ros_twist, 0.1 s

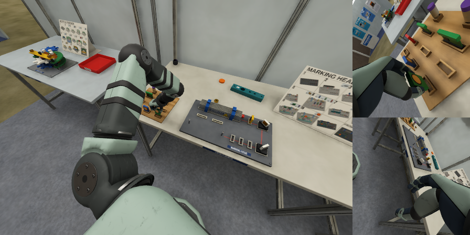R 322 -484 183, 0 0 -100, 57 82 0, 51, tips 12 8 104, 20 71 105, 5 71 105, -8 34 56. L 434 473 65, 0 0 -100, 21 -98 0, 19, tips 13 -17 104, 13 -61 105, 5 -37 56, -8 -34 51. Base. Head 40 52. Camera 112 48 654, 47 40 -78, 64 -76 0

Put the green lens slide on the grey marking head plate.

right_twist: {linear: {x: 0.000, y: 0.000, z: 0.000}, angular: {x: 0.00, y: 0.00, z: 0.00}}
right_gripper: {position: 0.051}
right_thumb: {thumb_x: 0.000, thumb_y: 0.000, thumb_z: 0.000}
right_index: {index_x: 0.000, index_y: 0.000, index_z: 0.000}
right_middle: {middle_x: 0.000, middle_y: 0.000, middle_z: 0.000}
right_ring: {ring_x: 0.000, ring_y: 0.000, ring_z: 0.000}
left_twist: {linear: {x: -0.003, y: -0.001, z: 0.011}, angular: {x: 0.00, y: 0.00, z: 0.00}}
left_gripper: {position: 0.004}
left_thumb: {thumb_x: 0.000, thumb_y: 0.000, thumb_z: 0.000}
left_index: {index_x: 0.000, index_y: 0.000, index_z: 0.000}
left_middle: {middle_x: 0.000, middle_y: 0.000, middle_z: -0.012}
left_ring: {ring_x: 0.000, ring_y: 0.000, ring_z: -0.011}
cmd_vel: {linear: {x: 0.000, y: 0.000}, angular: {z: 0.00}}
head: {pan: 0.00, tilt: 0.00}
